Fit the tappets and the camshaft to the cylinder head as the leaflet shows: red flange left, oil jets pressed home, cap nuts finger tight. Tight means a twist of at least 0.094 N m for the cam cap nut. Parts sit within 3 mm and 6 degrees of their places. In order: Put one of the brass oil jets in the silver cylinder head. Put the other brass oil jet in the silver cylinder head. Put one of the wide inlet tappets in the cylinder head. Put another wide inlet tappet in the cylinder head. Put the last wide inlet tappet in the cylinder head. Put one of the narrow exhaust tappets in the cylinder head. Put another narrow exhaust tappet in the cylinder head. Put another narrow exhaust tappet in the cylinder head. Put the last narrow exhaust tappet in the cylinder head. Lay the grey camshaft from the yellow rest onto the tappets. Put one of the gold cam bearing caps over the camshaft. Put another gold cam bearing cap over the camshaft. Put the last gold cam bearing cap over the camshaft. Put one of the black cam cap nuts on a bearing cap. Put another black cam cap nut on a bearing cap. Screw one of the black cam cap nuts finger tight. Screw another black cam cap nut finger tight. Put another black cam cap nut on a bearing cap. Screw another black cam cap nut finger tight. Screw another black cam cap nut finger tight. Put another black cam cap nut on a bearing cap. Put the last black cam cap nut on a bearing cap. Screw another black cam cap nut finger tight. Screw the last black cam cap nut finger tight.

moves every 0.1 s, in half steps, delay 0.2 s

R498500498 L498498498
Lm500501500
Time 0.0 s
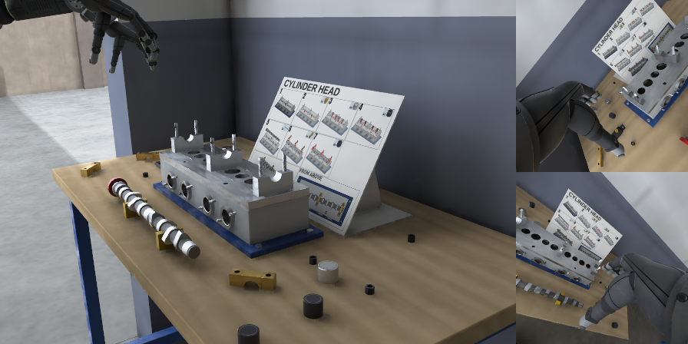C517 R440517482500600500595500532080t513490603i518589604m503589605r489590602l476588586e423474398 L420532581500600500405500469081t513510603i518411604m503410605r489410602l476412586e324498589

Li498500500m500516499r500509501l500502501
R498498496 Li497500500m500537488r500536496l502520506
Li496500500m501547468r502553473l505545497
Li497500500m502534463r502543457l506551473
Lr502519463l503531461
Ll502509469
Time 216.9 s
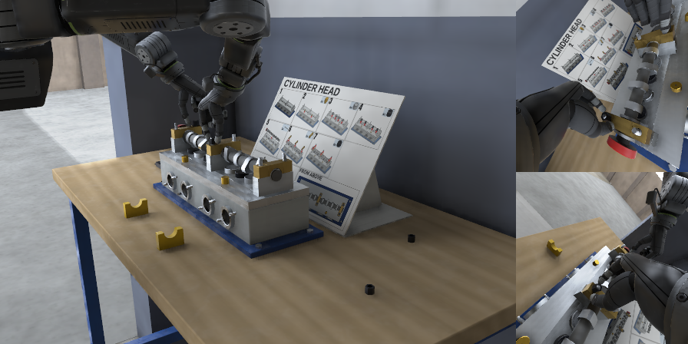C517 R472565530500600499430501571011t513522604i513556606m505536561r492533555l482533549e490496446 L456566579498600500400498498012t513478605i513443605m505463562r492467554l482467548e372491610

R500500498500434498500e493500562 L500498496502420498500t500494500i500505500e562508483
R498500498500448498500t500503500i500496500 L498498496502454498500t500494500i500506500
R498498498500464500500t500504500i500494500e493496537 L498498498502480500500t500494500i501506500
R496498500498476500500t500504500i501494500 L498500498500502502500t500499499i500506500
Rt500504500i501493500 L498500500500546502500t500496499i500502499
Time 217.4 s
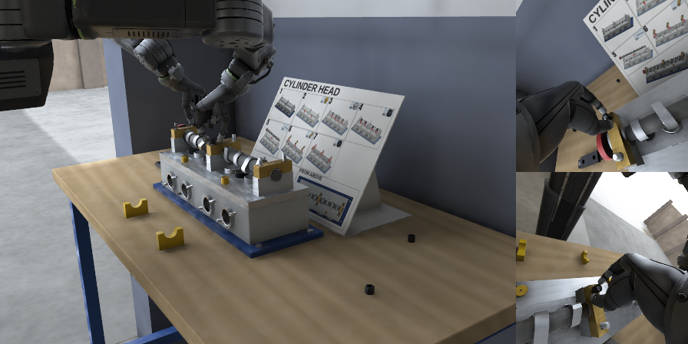C517 R472565530499600500401499515010t513523604i513555606m505537562r492533555l483533550e488500459 L457565580501600500426500433006t512474605i513448606m505463562r492466555l482467550e382496608

R498500498500506498500t500504500i500498499 L498502500500588502500t501490497i501507497r500500499l501500499e444484515
R500500498500548498500t500504500e507488463 L496500500500616500500t502484495i502512495m500500497r500500497l501500498
R500500498500584498500t500503499i501492498l500500499 L496498498500620500500t502482494i503515494
R500498496500596500500t501508497i502486496m500500498r500501498l500500498 L498496498500608498500t501484494l501500498
R500498496502590500500t502513495i503482494m500500497r500500497e506476436 L500496498498592498500t500486495m500500497r500500498l501500498e496474498
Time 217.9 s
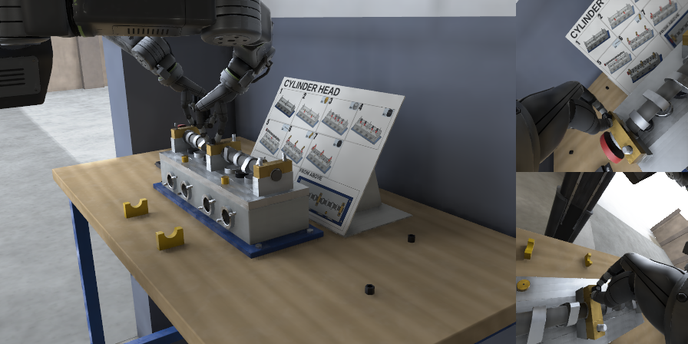C517 R471565530500600500401500515003t513528605i513551606m505537562r492533555l483533550e488499459 L457566580499600500405499468002t513471605i513450605m505463561r492466554l482467549e375493609

R500498496502582500500l500500498 L502496500498582498500r500500498e509478495
R500498496502582500500m500500497r500500498l501500498 L502498500500578498500t502486495m500500497r500500498l500500498
R500498498502584500500r500500498 L502496500500580498500
R500498498502582500500m500500497r500500498l500500498e489412507 L500496498498582498500m500500498r500500498l500500498
R500498498502566500500i503483493r500500498l500500498 L500496498496568498500
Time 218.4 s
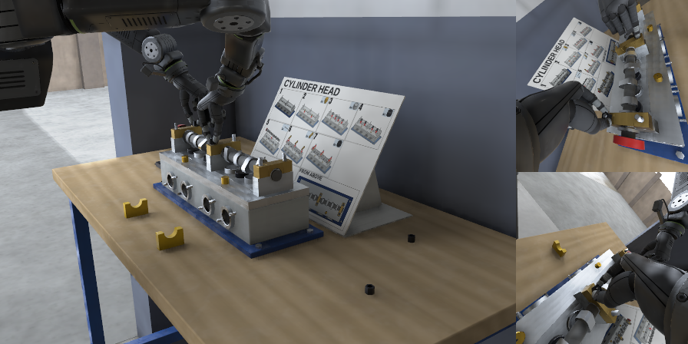C517 R471565530501600499434501575001t512529604i513549606m505537559r492533552l483533547e490492446 L457566580499600501409499541001t512470604i515450606m505463557r492466551l483467546e373487609

R498498498502546500500 L500496496496548498500i501516494m500500498r500499498l500499498
R498498496500534500500m500500498r499500498l500500498e471418556 L500498496498534500500
R499498494498528500500e481452534 L500498496500530500500
R497498494498528502500e500502496 L500496498502528500500
R498498496500528500500t502514495m500500498r500501499l500501499 L500496496502528500500m500499499r500499499l500499499
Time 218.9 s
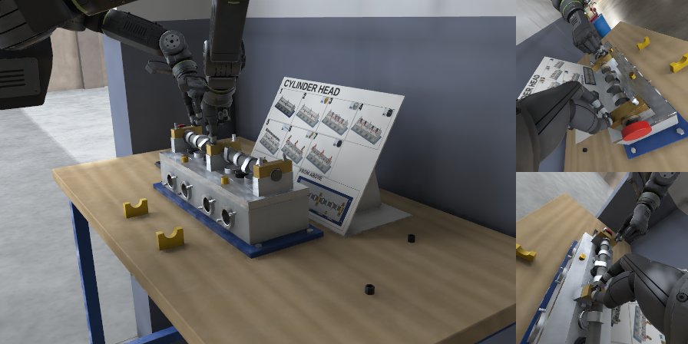C517 R471565530500600500476500597002t513528604i513548605m505537556r492533550l482533545e485472453 L457565580500600500438501578001t513470605i513450605m505463554r492466548l482466544e375496609

R501498494502530500500 L500498496502528500500
R500498496502530500500 L500498496500528500500
R498500496500542500500 L498498498500534500500
R498500496498572500500 L498498498500550500500t499485495r499499499e546506484
R498498496500602498500i503484494m500501499r500501499l500501499 L500498498502562500500
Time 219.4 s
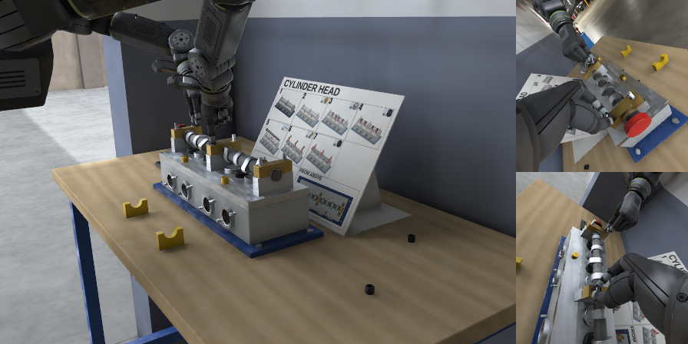C517 R472565530499600500497500600002t513528604i513549606m505537554r492534548l482534543e488479447 L457565580500600500457500590002t515471605i513450606m505462553r492465547l482465543e379499608

R500498496502620498500e505560537 L500498496502560500500
R498498496502610498500e499536560 L498498496502546500500
R498498498502570498500 L498496498500528500500
Rr500501500
Lt498485495
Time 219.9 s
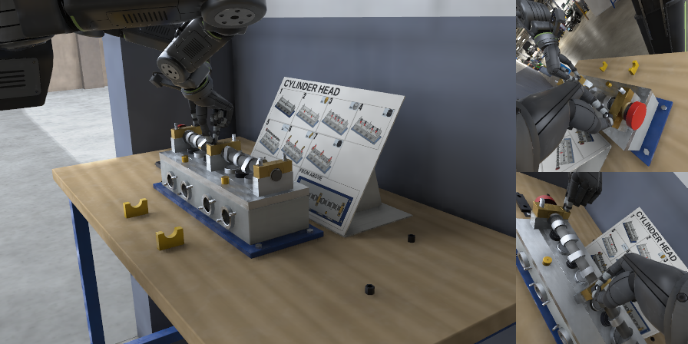C517 R472565530499600500564501577002t512529604i515549606m505538553r492535547l482535542e489492450 L457565580501600500496500600002t514471605i513451605m505462553r491464547l482465543e388501605

hold
hold
R498498498498494500500t503508498i501490497 L500498498502494500500t499491497i502510497
R498498498500484500500t500501500i500498500 L500498498502482500500t500499500i500502500
R498500498500450500500t500499500i500501500e501484468 L498498498500448500500t500501500i500499500e463494515
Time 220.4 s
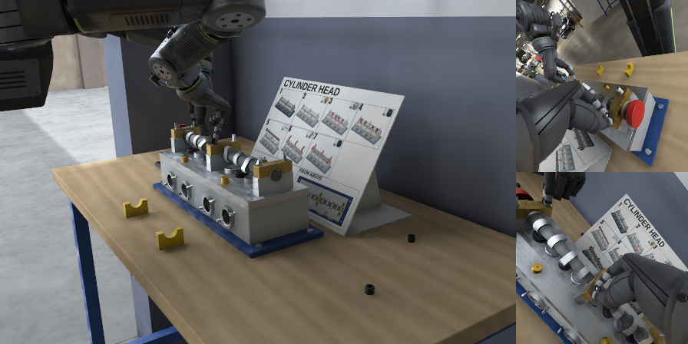C517 R472565530500600500574500567002t511528604i515548606m505538553r492536547l482535542e489493452 L457565580501600500502500600002t513471605i513451606m505462553r491464547l482465543e389501604

R498500496500414500500t500499500i500501500 L498500500500414500500t500502500
R498500496500390500500t500498499i500502499e496450459 L498500500500390500500i500498499e427474526
R496498496500386500500t500498500i500502500e494442477 L496498500500386500500t500502500i499498500
R498496498502406502500t500495500i499506499m500499503r500500501l500499502 L496496498498406498500t500505499i499495499m500501502r500501502l500500501
R500496500502428502500t501497501m500499506r500497503l500499504e485432531 L496496498498428496500m500501503r500501503l500501503
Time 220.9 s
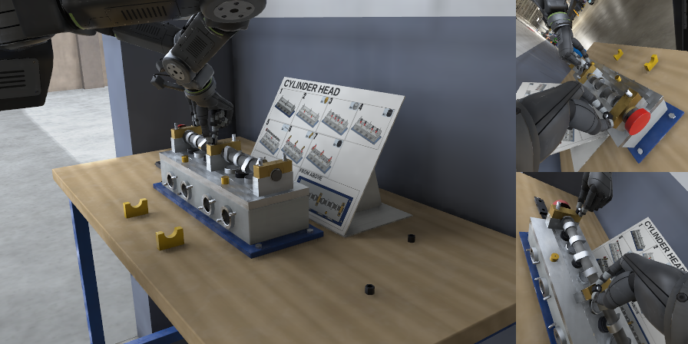C517 R471566530500600499536501593006t511526604i514552606m505538553r492536547l482535542e489488446 L457566580499600501457499590006t514473605i513448606m505462553r491464547l482465543e380498608

R502496500502444500500i499503499m500498506r500498505l500499503e484444539 L498498498498444498500t499503500i500498500m500501506r501503504l501502505
R504496502502450500500m500499506r500499503l501499505 L498498498500448498500t499501500m500500503r500501505
R502496502502448500500i499499500m500500504r500500502e514564473 L498500496500446500500m500500502l500500503e502466496
R496500498502436500500m500500502r500500502 L497500494500438500500m500500502r500499503l500500502e496488500
R497500492502426502500m500501501 L499498494498428500500r500500502
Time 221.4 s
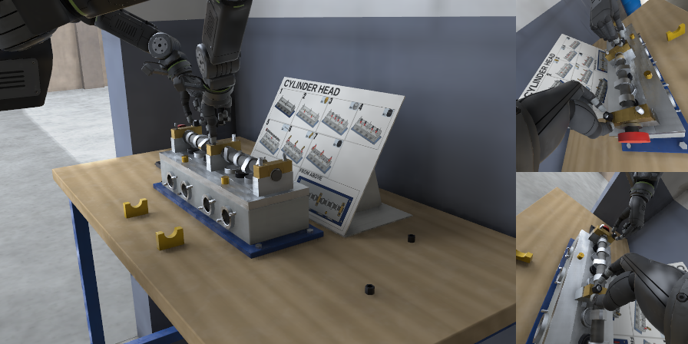C517 R472565530500600499478501598011t512522605i513557605m506536559r492534551l482533547e487476449 L457565580500600501414500550012t513478605i513443606m505463558r492467551l482467547e373489609

R499498494502416502500r500500502l500500501 L498498496500418500500m500500502r500500502l500500501
R498498498500402502500m500500501 L500498500500402498500m500500502l500500501
R496498500500396500500r500500502 L500496502500390496500e531540495
R496500500502404500500e494528568 L502496502502382496500m500500502
R498500500502420500500 L500496500502394498500t500496500i500506500
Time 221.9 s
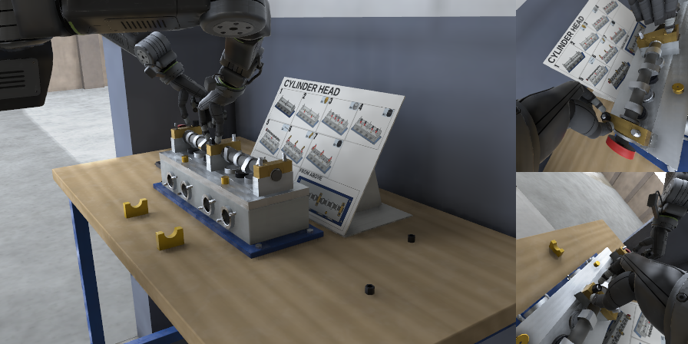C517 R472565530500600499427500568011t512522605i513557605m506537562r492533554l482533550e490496446 L456566579498600500400498494012t513478604i513444606m505463560r492466555l482467549e372491610

R500498498500436500500e491502557 L500496496502426498500t500495500
R498500498500452500500t500505500i500495500 L498500496502460500500i501507500
R496498500500466498500i500494500e494496540 Lt500496500i501507500
R496498500500478498500t500505500i500494500 L496500498500512500500t500501500i501506500
Rt500505500i501494500 L498500498500556500500t501496499i501505498e461492513
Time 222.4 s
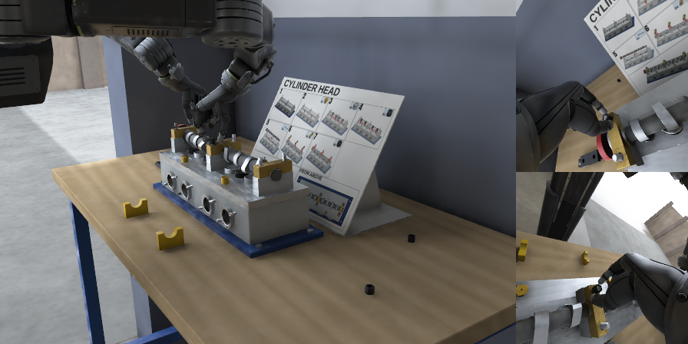C517 R472565530499600500401499514010t512523605i513556606m506536562r492533555l482533550e488500459 L457565580501600500427500432005t512474605i513449606m505463562r492466555l482467550e382495607

R500498498498512498500t500505500 L498498500500594502500t501490497i502511495m500500498r500500498l501500499
R498500498498556498500t500501499e508488461 L496500498500616502500t502484495i503515493m500500497l501500498
R498500496500590500500t500507498i501491497m500500499r500500499 L496498498500618500500t501485495r500500497
R500498496502598500500t501513495i502486494m500500497r500500498l500500498e508478428 L496498498500606498500t500487495i502516493m500500497l501500498e488458499
R500498496502590502500t503516494i503484493r500500497 L498496498498592498500t501488496r500500498l501500498
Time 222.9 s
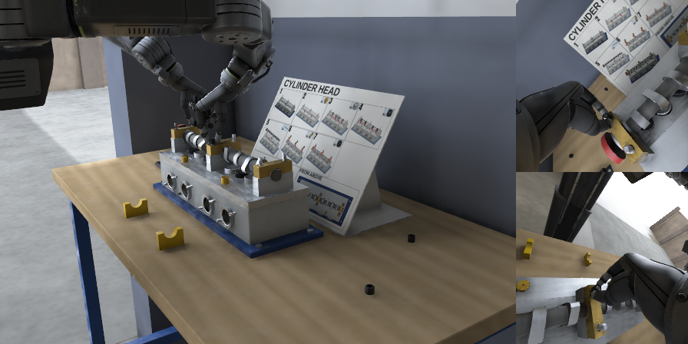C517 R472565530500600499401500517003t512528605i513551606m506536562r492534555l482533550e488498459 L457566580499600500404499472002t513472604i514451606m506463560r492466554l482467549e374493610

R500498496502584500500m500500497l501500498 L500496502498582498500t502489496i501517493m500500497r500500498l500500498e508484497
R498498498502584500500t503514495m500500497r500500498l501501498 L502496502500580498500r500500498l500500498
R498498498500586500500r500500498e493426489 L500498500500584498500
R498498500500578500500t503513496m500500497r500500498l500500498 L500496500498578498500i503516494m500500498r500500498l500500498
R498498498502558500500 L500496498496560498500
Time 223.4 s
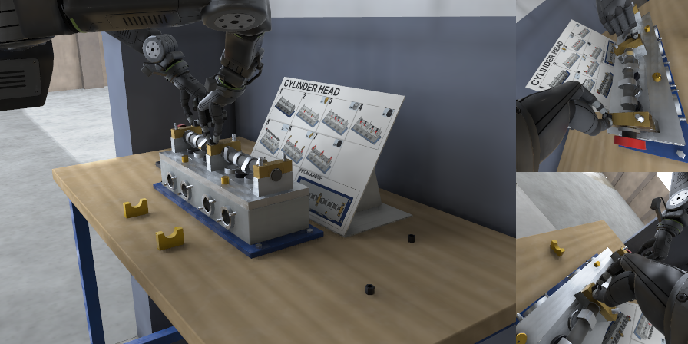C517 R472566530500600500437501577000t512530604i515550606m506536558r492533552l483533547e490491446 L457566580499600501410498544002t514471604i513451606m506463556r492466551l482467546e373488610

R496498498502538500500t504513495m500500497r500500498l500500498 L498496498496540498500
R498498498500528500500 L498496498498530498500t499488496i502517493m500499498r500499499l500499499
R496498496498524500500e478448542 L498496498500526500500
R496498496500522500500t504515495m500501499r499501498l500501499e495488508 L498498500500524500500
R494498497500524500500e517534469 L500498500500524500500
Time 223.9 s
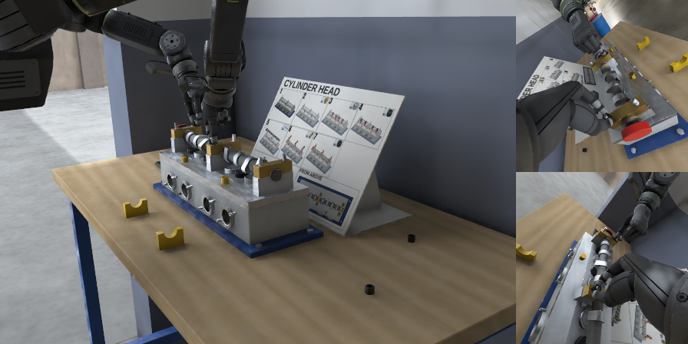C517 R472566530500600500476500597001t512529604i515549605m506536554r492533549l482534545e485471453 L457566580500600500438500578002t514472604i513451605m506463554r492466549l482467544e375497609

R496498498502526500500 L500496498500524500500i503516494r500499499l500499499
R498498498500526500500 L500496498500524500500
R498498498500524500500 L498498500500524500500
R496498498500532500500 L498498500502528500500
R496500498500562500500t505514495r500501499l500501499 L500498500502544500500e539504485
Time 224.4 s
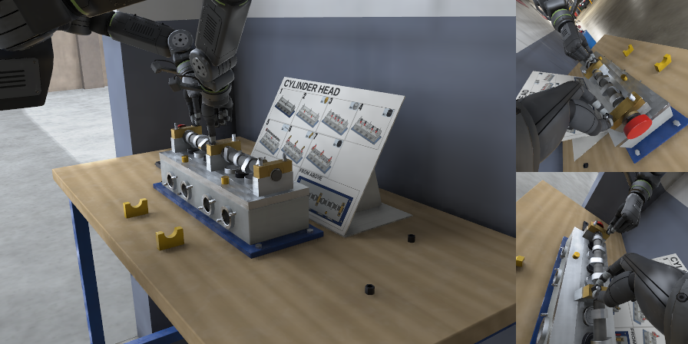C517 R472565530500600500494500600001t512529604i515549606m506537553r491534548l482535544e487476449 L457565579500600500454500589003t514472604i513451606m506462553r492465547l482465543e378499609

R498500498500596500500 L500498500502558500500
R498498498502618498500e508568527 L500498498500560500500
R498498498502614498500t504510497i500489496r500501500e501536558 L498498500500550500500t499491497i502512496
Rt500503499i500497499r500500501 L498498500500526500500t500497499i501503499
R496498500500516498500t498500500i500501500 L500498500500494500500t500501500i500499500
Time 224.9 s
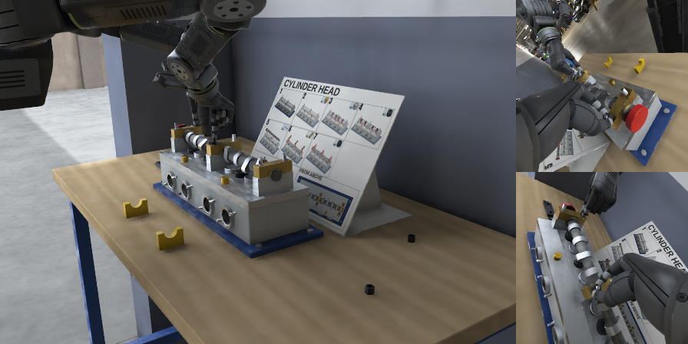C517 R472565530499600499547501588001t513529604i515550606m506537553r491535547l482536543e489490446 L457566579500600500487500599002t514472604i513451606m506462553r492465547l482465542e386501606

R498498500498456498500t499499500i501502500r500499500 L500498500502450500500t500502500i500499500
R498500498498414500500t500499500i501502500e500470458 L498498498502412500500t500502500i500499500e439482527
R498500496500390500500t500498500i500502500 L496498500500390500500t500503500i500498499
R498498496502388502500t500496500i500504500m500500502r500500501l500499502e492442481 L496498498498388498500t499504500i499494499m500500502r500500501l500500501
R500496498502414500500i499504500m500500505r500499503 L498496498498414496500m500502503r500500503l500501503
